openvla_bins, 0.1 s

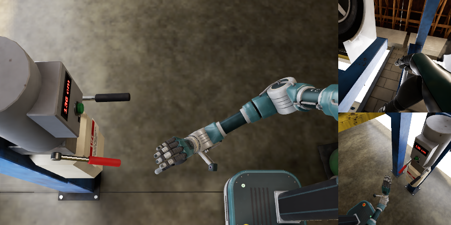R -27 166 992, -83 48 -29, 13 -35 -93, 96, tips 15 -12 123, 21 106 124, 3 106 126, -12 107 122, -28 101 104. Camera 2050, 0 -32 -95

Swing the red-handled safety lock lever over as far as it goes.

done
